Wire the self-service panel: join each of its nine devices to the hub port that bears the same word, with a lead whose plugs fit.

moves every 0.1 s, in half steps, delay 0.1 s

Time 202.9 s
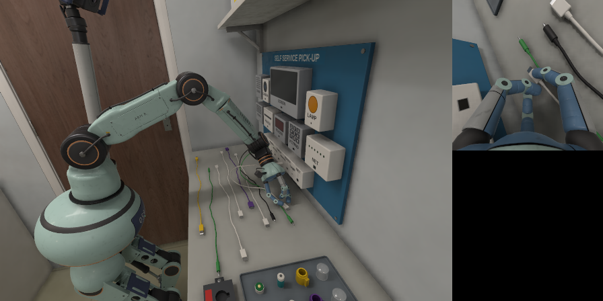C525 R540626404529567432475574562017t500516622i515509646m485508647e466521428

R500510500
R500510500t500500502
R502506500t500500502
R502504500t500500501i500501501
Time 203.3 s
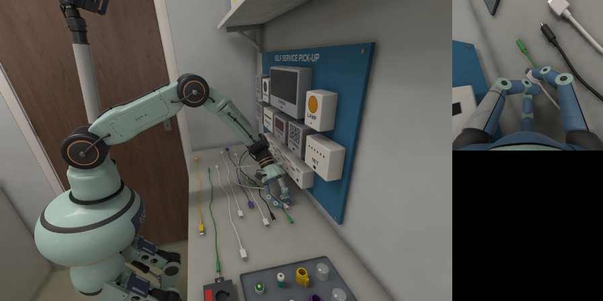C525 R540628404529567432474574562017t500516624i515508646m485508647e466522428

R500504500t500500498
Ri500503502
Rt500500498i500505502m500501500
Ri500507502m500502500
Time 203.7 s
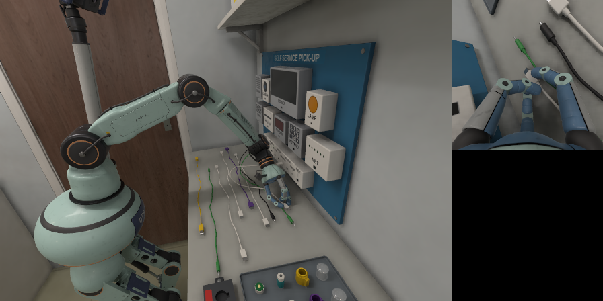C525 R540628405529567432474574562017t500516623i515507647m485508647e466522428

Ri497503501m507497500
Ri491501500m507497500
Rt500500501m507497500
Ri490502500m508498500
Rt500500502i488502498m510498498
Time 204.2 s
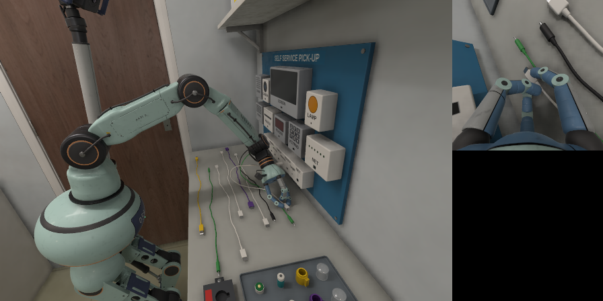C525 R540628405529567432474574562014t500516623i513506648m486507649e466522428

Rt500500501i485502496m511498497
Rt500500498i483502493
Ri484503493
hold
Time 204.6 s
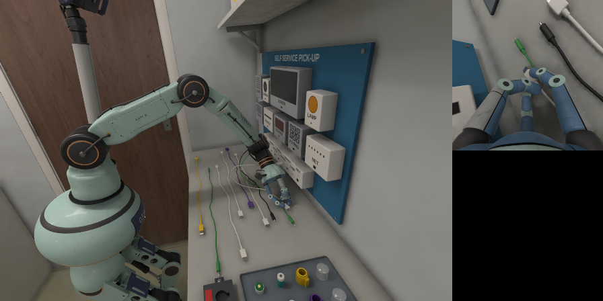C525 R540628405529567432474574562013t500516623i511505649m485505650e466522428

hold
R502502498
R504498500
R508498502
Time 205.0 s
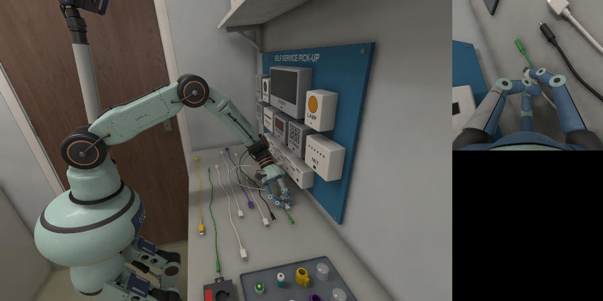C525 R540628404529567432474574562013t500516622i510506648m485505651e466522428

R512500504
R514504504
R518504506
R516504506
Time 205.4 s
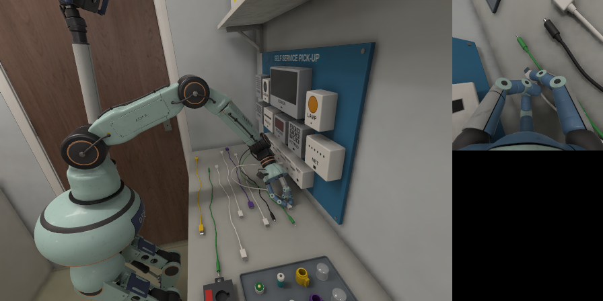C525 R543627405529567432474574562011t500516622i508508648m486503650e467524428

R512506504
R508506502
hold
hold
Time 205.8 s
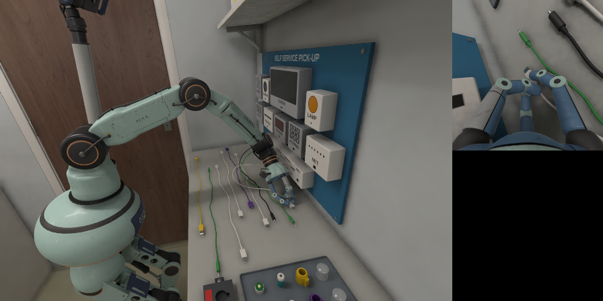C525 R545627406529567432474574562011t500516622i508507647m487503650e467525428

hold
hold
Ri506504500m497502501
Rm495503500
Ri506504500m494504501
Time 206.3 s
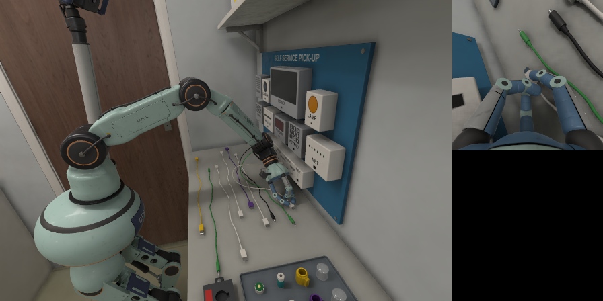C525 R545628406530567432474574562012t500516622i510508647m487502649e467525428

Rt500500501i506504499m493505501
Ri504502500m496504501
Rt500500502i502500500m501501499
Rt500500502i500498501m503501498
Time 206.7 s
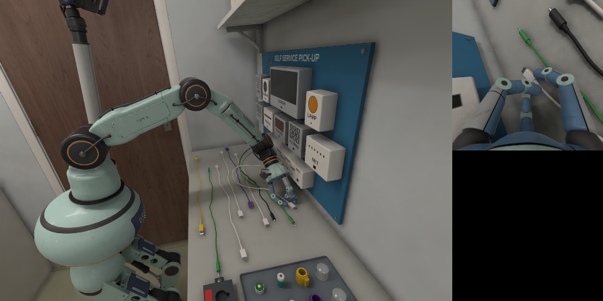C525 R545628406530567432474574562022t500516623i516511646m480507650e467525428

Rt500500502i500498501m504500498
Rt500499503
Rt500499503m501501499
Rt500500501
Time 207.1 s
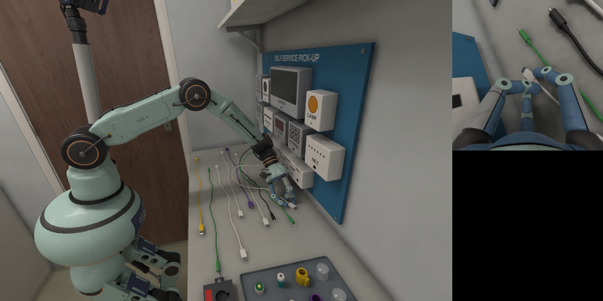C525 R545628406530567432474574562018t500515626i516510648m484507648e467525428

Rt500501497
R502500500t500500497i500500499
R504496498498494502500t500500497
R504494494498488502500
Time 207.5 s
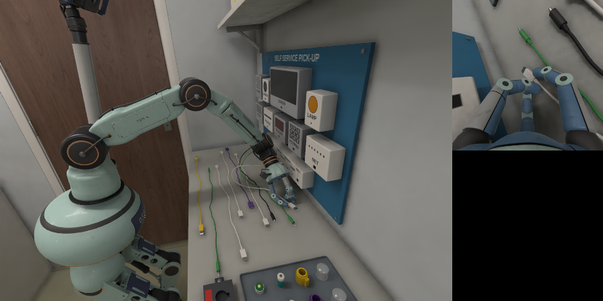C525 R545628406531567433472574562018t500515624i516509647m484508647e467525428

R504496492496486502500t500501499
R504500492498484502500m499501499
R502504496t500500501
R500506498
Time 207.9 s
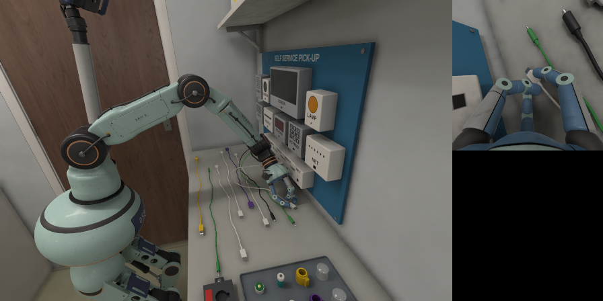C525 R546627404537567436466574558019t500516623i516509647m484509647e467522426

R500506500t500499502
R500506500t500499502m500501500
Rt500500501
Rt500501498i501500500
